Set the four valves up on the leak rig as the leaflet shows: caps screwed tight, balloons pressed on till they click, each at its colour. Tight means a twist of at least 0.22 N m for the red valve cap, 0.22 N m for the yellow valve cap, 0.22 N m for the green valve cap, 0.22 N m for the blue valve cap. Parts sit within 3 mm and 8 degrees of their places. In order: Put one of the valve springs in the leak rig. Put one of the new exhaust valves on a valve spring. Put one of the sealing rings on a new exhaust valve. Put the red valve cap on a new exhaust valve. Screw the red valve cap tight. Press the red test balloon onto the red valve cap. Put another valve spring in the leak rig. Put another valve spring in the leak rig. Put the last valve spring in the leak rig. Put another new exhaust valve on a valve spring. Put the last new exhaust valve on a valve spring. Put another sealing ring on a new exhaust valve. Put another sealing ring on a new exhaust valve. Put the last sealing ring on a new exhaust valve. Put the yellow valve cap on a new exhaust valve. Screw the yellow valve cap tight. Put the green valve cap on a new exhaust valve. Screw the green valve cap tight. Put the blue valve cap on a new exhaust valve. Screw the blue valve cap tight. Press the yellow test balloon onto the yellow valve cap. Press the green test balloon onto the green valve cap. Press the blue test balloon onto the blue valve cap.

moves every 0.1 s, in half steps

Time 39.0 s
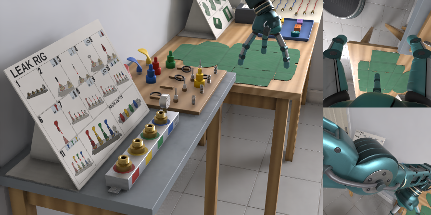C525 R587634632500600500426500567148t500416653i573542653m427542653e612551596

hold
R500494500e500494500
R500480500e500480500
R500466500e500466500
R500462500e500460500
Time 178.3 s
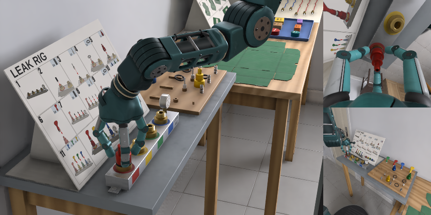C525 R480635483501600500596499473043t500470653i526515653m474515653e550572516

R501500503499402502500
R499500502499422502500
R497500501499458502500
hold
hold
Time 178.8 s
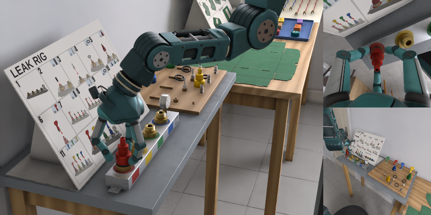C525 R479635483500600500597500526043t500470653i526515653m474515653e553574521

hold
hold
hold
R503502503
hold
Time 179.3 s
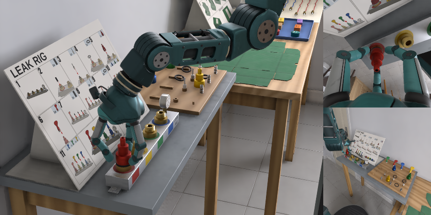C525 R480635484500600500597500526043t500470653i526515653m474515653e554575522

hold
hold
Rt500506500i495497500m505497500
hold
Rt500506500i495497500
Rt500506500i495497500m505497500
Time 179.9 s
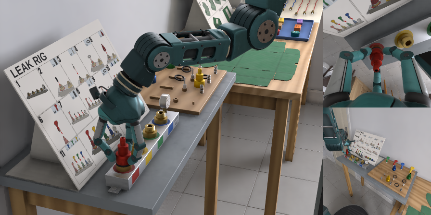C525 R480635484500600500597500526033t500476653i521512653m478513653e554575522

Rt500501500i495497500m501500500
Rt500500499i495497499
Rt500506498i495497498m507496498
Rt500515494i486492493m517490492
Rt500520492i481489489m522487488
Rt500518492
hold
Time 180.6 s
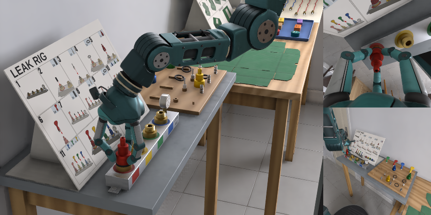C525 R480636484500600500597500526028t500478653i518510652m479512653e554575522

hold
R500500500501528498500
R500500500501556498500
R500500500500570500500
R500498500500570500500
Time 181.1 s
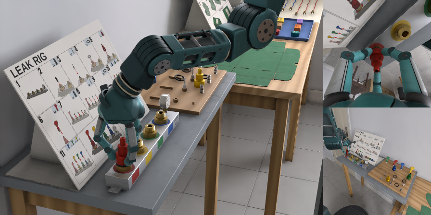C525 R480636484500600500599500489028t500478653i518510652m479512653e552574519

R500498500500570500500
R500498500500570500500
R500498500500570500500
R500498500500570500500
R498498499500570500500m520487489
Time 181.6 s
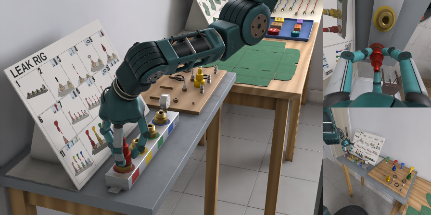C525 R480636484500600500579500438028t500478653i518510652m479512653e546569512

R498498499500572500500m520487489
R497498501501572498500t500518492i481489489m522486488
R497498501501570498500t500520491i478487487m524485486
R497498501500570500500t500522489i476486484m526483483
R497498501500566500500t500523489i474485484m527483483
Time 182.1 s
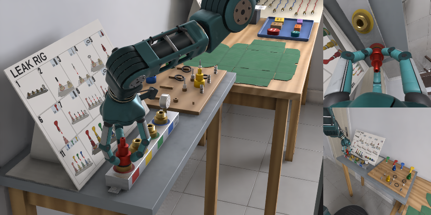C525 R480636483500600500522500402027t500478653i518510652m479512653e536559504

R497498503500544500500m527483483
Rm527483483
Rm527483483
Rm527483483
Rt500517492i480488488m521486488
Rt500506498i493496497m508495497
Rt500499500i501500500m499500500
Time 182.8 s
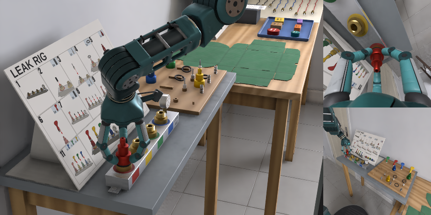C525 R480636483500600501509501400029t500478653i519511652m479512653e531554502

Rt500499500
Rt500498500i501500500m499501500
Rt500498499i501500499m499501499
R500502500t500494500i504502499m496502499
Rt500494500i505503499m495503499
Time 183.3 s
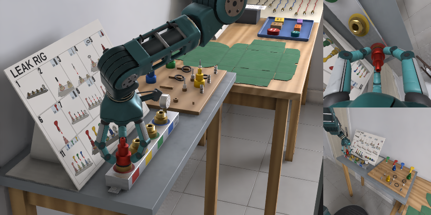C525 R480636484500600501508501400038t500473652i523513652m476514652e531554502

Ri505503499m497502500
Ri502501500m499500500
R501500498498500499500
hold
R500500500500494500500
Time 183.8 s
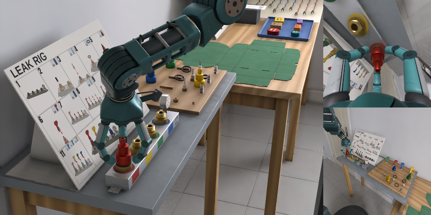C525 R480636484500600500509500400044t500470653i526515652m474515652e531554502

R500500500500460500500
R500500500500426500500
R501500503500406500500
R501498503499402502500
R501500503499400502500
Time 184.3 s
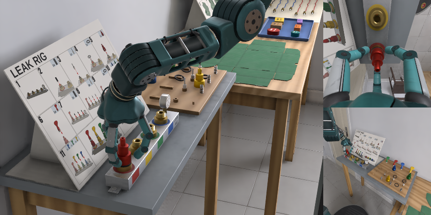C525 R480635484500600500570500429044t500470653i526515652m474515652e542566509

R500500500500400500500
R500502500500400500500
R500502500500402500500
R501502503499402502500
R499498502499408502500
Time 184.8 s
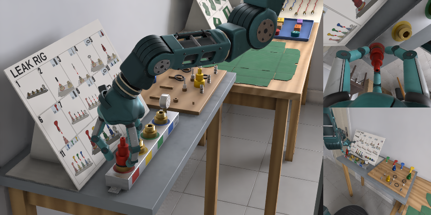C525 R480636483501600500600499499044t500470653i526515652m474515652e552573519

R499498502499440502500
hold
R499502502500496500500
R500502500
hold
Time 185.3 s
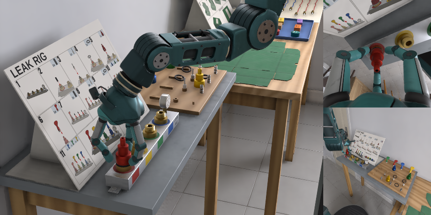C525 R479636484500600500597500526044t500470653i526515652m474515652e554575522

Rt500503500i498499500m502499500
Rt500506500i496498500m504498500
hold
Rt500506500i496498500m504498500
Rt500506500i496498500m504498500
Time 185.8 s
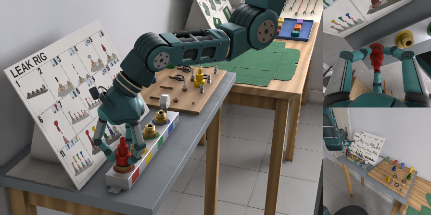C525 R479636484500600500597500526034t500476653i522513652m477513653e554575522

Rt500500499i496498500m500500501
Ri496498500m499500500
Rt500506498i496498499m506497498
Rt500515495i488493494m516491493
Rt500516495i487492493m517490492
Rt500517493i484491491m519489490
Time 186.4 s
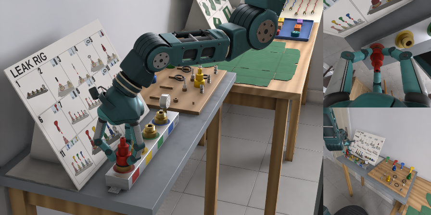C525 R479636484500600500597500526029t500478653i519511652m478513653e553575522

Ri483490490m520488489
Rt500517492m521487489
R502500501500504500500i482490490m521487488
R502500501500528500500t500520490i480488488m524486486
R503500499501554498500t500522489i477487486m526484484
R502500501501568498500i476486485m527484484
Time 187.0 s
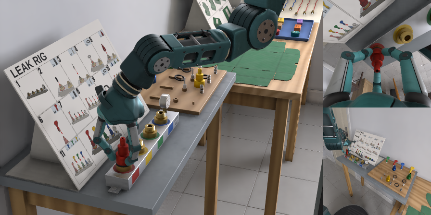C525 R479636484500600500600500502028t500479652i519511651m479512652e553574520

R502500501500570500500
R502500501500572500500m526484484
R503498499500572500500
R500498500500572500500
R498498499500572500500i478487487
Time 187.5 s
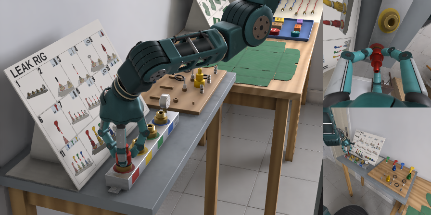C525 R480636484500600500583500444027t500479652i518510651m479512652e548570514

R498498499500574500500
R501498498500574500500
R496498498500574500500m527483484
R497498497499574497500i477487486m527483484
R499498497501574498500m528482483
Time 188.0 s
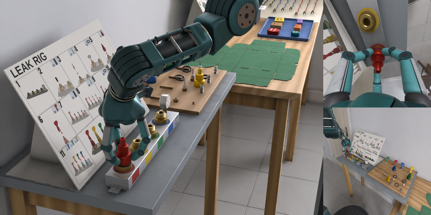C525 R480636484500600500535500406027t500481652i519511652m478513652e538562506

R499498497500570500500t500519490i476487485m527483484
R499496497500546500500i475487485m527483484
R502496496498520499500i474486484m526483484
hold
Rt500517492i474486484m527484484
Rt500513494i480489489m521487489
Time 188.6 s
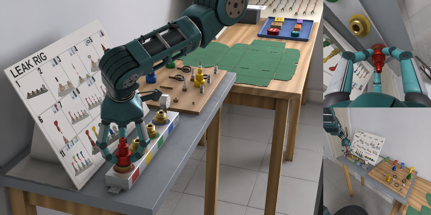C525 R480636484500600500510500400027t500482651i520511652m478512652e532555503

Rt500504498i493496497m508495497
Rt500499500i501500500m499500500
Rt500499500
Rt500499500i501501500m499501500
Rt500499499i501501499m499501499
Rt500494499i504502499m495503499
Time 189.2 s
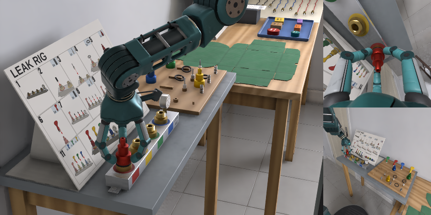C525 R480636484500600500509500400034t500478652i522513652m476514652e532555502

Rt500492500i505503500m496502500
Rt500492500i504502500m498501500
Rt500496501
Ri500500501
Ri499500500
R500500500500496500500
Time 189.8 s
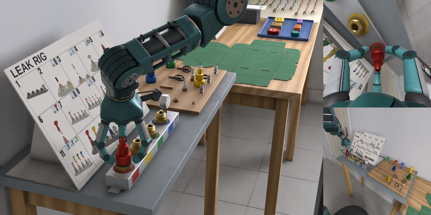C525 R480635484500600500509500400044t500470652i526515653m473515652e532555502

R500500500500468500500
R500500500500438500500
R502500501500420500500
R502498501500418500500
R501500503502418501500
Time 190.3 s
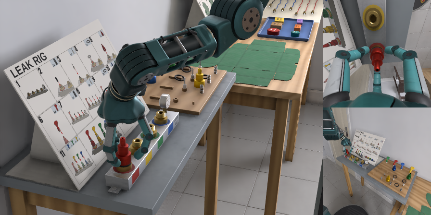C525 R480635484501600500562499421044t500470652i526515652m474515652e541564508

R499500502501424503500
R499500502499450502500
R500500500
hold
hold
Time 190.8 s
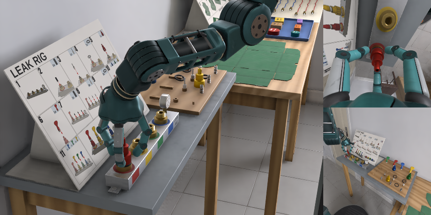C525 R480635484500600500582500443044t500470652i526515652m474515652e547569512

hold
hold
R500500500
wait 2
Rt500505500i496498500m504498500
hold
Rt500505500i496498500
Rt500505500i496498500m504498500
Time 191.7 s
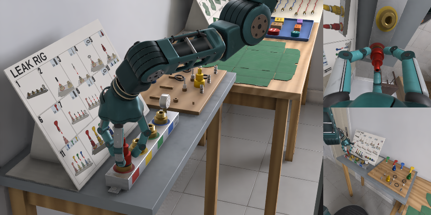C525 R480635484500600500582500442036t500474652i522513652m477513652e547569512

Rt500505500i496498500m504498500
Rt500505500i496498500m504498500
Rt500501499i499499499m501499499
Rt500513494i484491492m516491492
Rt500524486i471483480m530483480
Rt500532481i463479471m538478471
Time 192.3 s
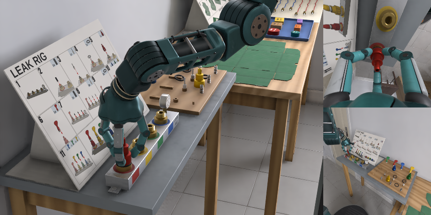C525 R480635484500600500582500442029t500478652i519511652m479512652e547569512

hold
Rt500528484i467481475m534480475
Ri466480474m535480474
Rt500529482i464479472m537479472
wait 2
R500498500500508500500
R500498500500518500500
R500500500500524500500
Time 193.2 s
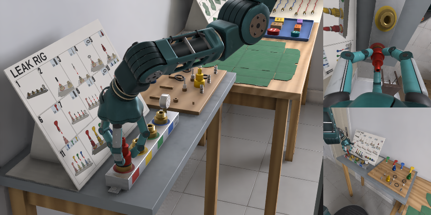C525 R479635484500600500579500439027t500480651i519511651m480512651e546568511

R500500500500526500500
R500498500500526500500
R502500501500528500500
R502502501500528500500m535480474
R503504499500526500500
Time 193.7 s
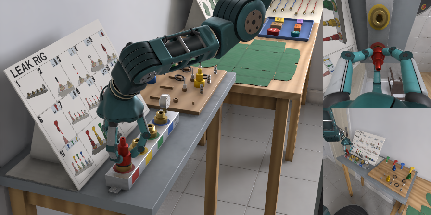C525 R479635484500600499564500423025t500480651i519511652m482510650e543566509

R503504499502518501500i463479471m533481476
hold
R499506497503504499500t500528483i465480472m535480474
hold
Rt500522488i473484481m528484482
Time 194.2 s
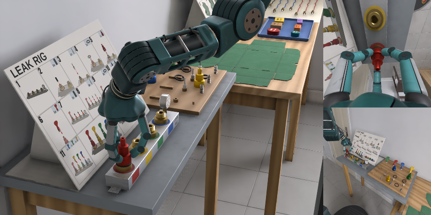C525 R480635484500600499558499418025t500481651i517510651m481511651e542565509

Rt500508497i490494495m510494496
Rt500499500i501500500m500500501
Rt500499500m499501500
Rt500498499i501501499m498501500
Rt500498499m497502500
Rt500494500i506503500m493504501
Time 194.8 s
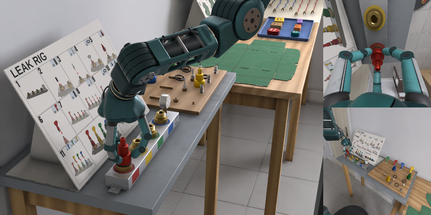C525 R480635484500600500557500418029t500478651i520512651m480512651e542565508

Rt500490501i509505501m491505501
Ri510506501m491505501
Rt500495501i505503501m496502501
Ri501501501m500500501
hold
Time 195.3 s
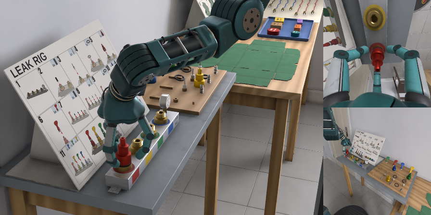C525 R480635484500600500557500418050t500467652i529517652m471517652e541565508

hold
hold
hold
R500470500
R500442500
R500426500
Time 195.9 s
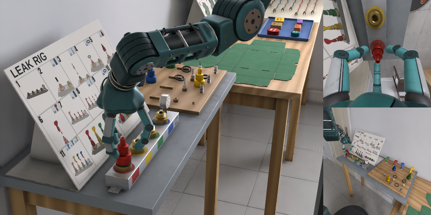C525 R479628483500600500557500418049t500467652i529516653m472516653e542565509

R502432501
R500456500
R500484500
hold
hold
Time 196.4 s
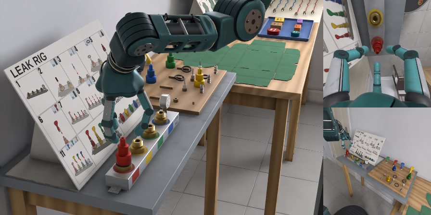C525 R480620484500600500557500418049t500467652i529516653m472516653e542566509

R505490519500502500500t500501501i499499500
R509476541500506500500t500507498i490494496m510494496
R514464566500508500500t500501500i498499500m502499500
R514460581500510500500t500505498i494496498m506496498
R511474595500514500500t500513496i485491494m514492494
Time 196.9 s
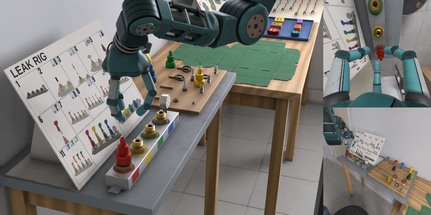C525 R482614495500600500553500415039t500471651i524514651m476514651e546570515

R504492601501516498500t500501500i498499500m502499500
R502500602501516498500t500496502i505503502m495503502
R502500602500516500500
R502498602500516500500
R502500602502516501500
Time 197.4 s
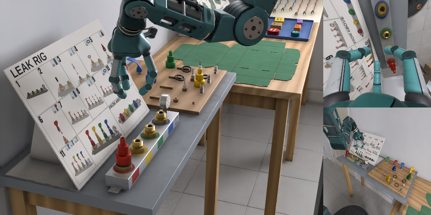C525 R482613524500600499539499408040t500471652i524514652m475514652e549574527

R502500602502516501500m499501501
R500502601502518501500
R499502603501518498500
R501502604501516498500
R501500604502516501500
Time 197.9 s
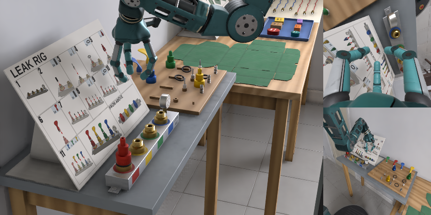C525 R482613550500600499525499403042t500471652i525514652m474515653e550575536

R500500601502516501500
R502500602502516501500
R502500602502516501500
R502498602502518501500
R502498602500518500500
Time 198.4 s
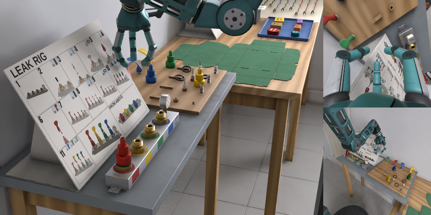C525 R483613577500600499510499401042t500471652i525514652m474515653e547573545

R497500602500516500500
R491502602502514501500
R485504600502514501500
R484506599502514501500
R481508600502512501500
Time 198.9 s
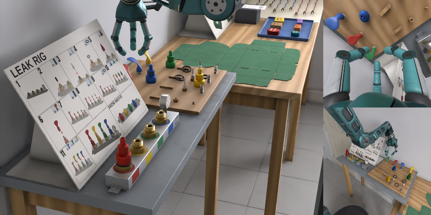C525 R479614602500600499498499400041t500471652i525514652m475515653e539567557

R482508598502512501500
R485504580502510501500
R491502555502508501500
R496500526
hold
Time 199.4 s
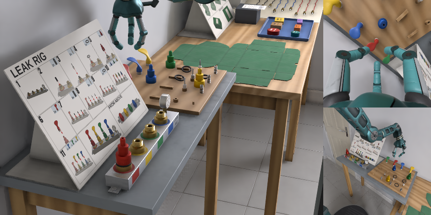C525 R477615618500600499491499400041t500471652i525514652m475515653e532559567

hold
R501500498
R500502500
R500512500e500510500
R500528500e500526500
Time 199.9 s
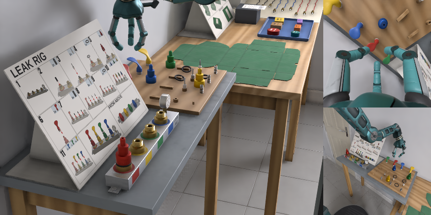C525 R477617618500600500491500400041t500471652i525514652m475515653e532560567

R500542500e500540500
R500548500e500544500
R500542500e500542500
R500530500e500538500
hold
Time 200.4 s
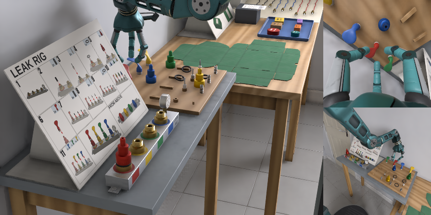C525 R477627618500600500491500400041t500471652i525514652m475515653e532570567

hold
hold
hold
hold
R501510498500502500500t500497500i503502500m497501500
R503518499
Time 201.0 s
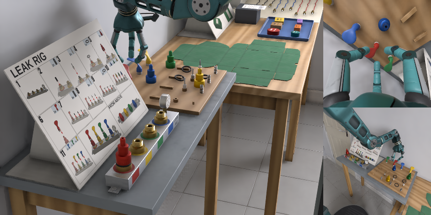C525 R477627617500600500491500400042t500470652i525515652m474515653e532571567

R504528500500502500500
R504534500500504500500
R503538499
R500536500
R497532501
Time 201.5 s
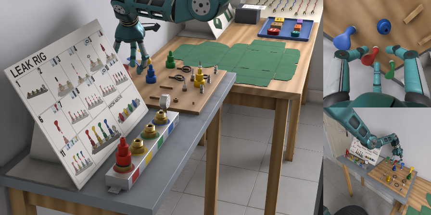C525 R477635617500600500489500401048t500468652i528516652m472516653e532570567

R497526503
R497520503
R497512501
R498506499
hold
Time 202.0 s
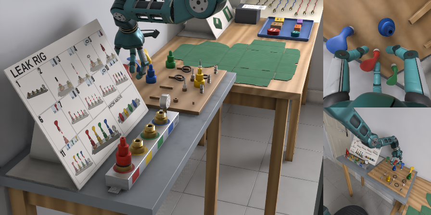C525 R477640618500600500489500401048t500468652i528516652m472516653e531569568

R500500500
hold
Rt500503500i498499500m503498500
R500504500t500505500i496498500m505497500
R499508502
R497512501t500505500i496498500m505497500
R497514501t500504500i496498500m504498500
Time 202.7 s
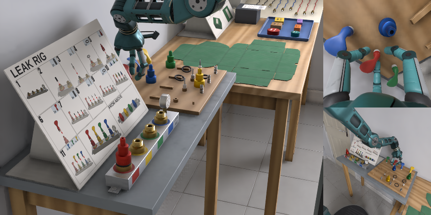C525 R476641618500600500489500401038t500473652i524514652m477513653e530568568

R497514501
R497510501t500503499i496498499m505497498
Rt500509497i489494496m512493495
Rt500501500i499499500m502499499
Rt500498501m497502501
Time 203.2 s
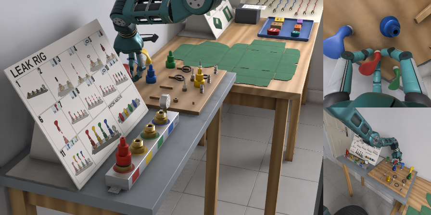C525 R476644618500600500489500401021t500480651i517510650m484509651e529567569

Rm494503502
hold
Rt500500501m499500501
Rt500505500i497498500m504498500
Ri497498501
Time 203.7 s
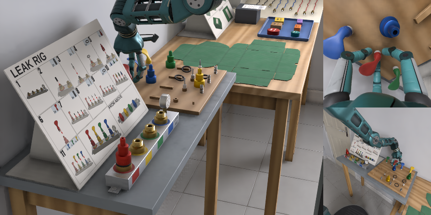C525 R476644618500600500489500401026t500479653i519511652m481511652e529567569

Rt500506500m505497500
Rt500505500i496498500m504498500
Rt500505500i495497500m504498500
Rt500505500i495497500m500500499
Rt500503500i496497500
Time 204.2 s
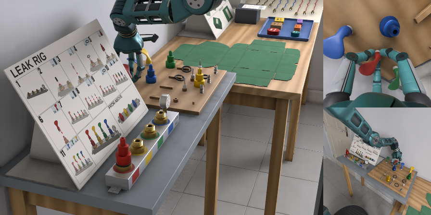C525 R476644618500600500489500401016t500485653i514508653m484509653e529567569

Rt500502499i497498498m504498498
Rt500505497i494496496m510494496
hold
hold
Ri494497497m508495497
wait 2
